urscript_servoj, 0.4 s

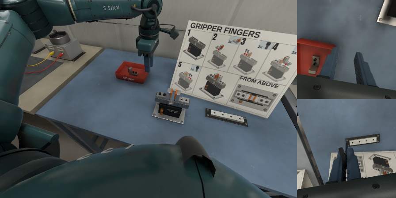R joints 116 62 -86 112 -67 110 -130, 372 -275 1107, 0 0 -100, -8 100 0, 5. L joints 106 31 -102 86 -76 88 -37, 511 145 986, 0 0 -100, -100 1 0, 30. Torso joints 356. Base. Head 17 50. Camera 103 23 1279, 62 19 -76, 29 -96 0
servoj([2.0263, 1.0808, -1.4931, 1.9563, -1.1704, 1.9220, -2.2637]) # right
rq_move(244) # right
servoj([1.8501, 0.5454, -1.7805, 1.5015, -1.3261, 1.5283, -0.6541]) # left
rq_move(184) # left
set_torso([0.356])
set_base([0.000, 0.000, 0.0000])
set_head([0.2965, 0.8704])

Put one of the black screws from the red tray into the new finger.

rq_move(255) # right
servoj([1.7667, 0.5508, -1.7968, 1.2079, -1.3734, 1.5175, -0.9467]) # left
